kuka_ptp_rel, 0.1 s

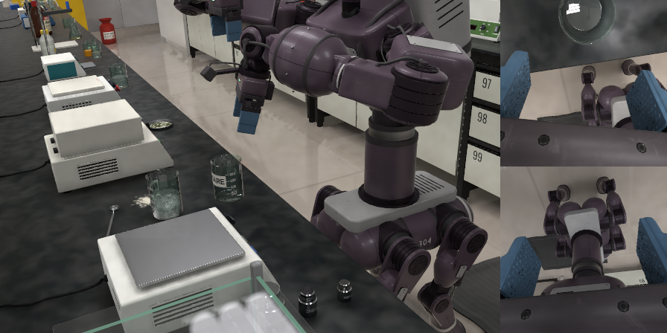R joints 118 58 -54 117 -66 106 -89, 525 -74 330, 0 0 -100, 0 -100 0, 94. L joints 87 75 -47 124 85 -90 50, 609 205 190, 25 -9 -96, -31 -95 1, 94. Torso joints 147. Camera 1030 1216 574, -35 -84 -42, -91 42 -7

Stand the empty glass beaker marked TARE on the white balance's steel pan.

R: PTP_REL {A1 -0.08, A2 0.07, A3 0.01, A4 -0.02, A5 -0.03, A6 -0.01, A7 -0.11}
L: PTP_REL {A1 -0.75, A2 -1.69, A3 -1.16, A4 -1.48, A5 -2.40, A6 0.92, A7 -0.58}
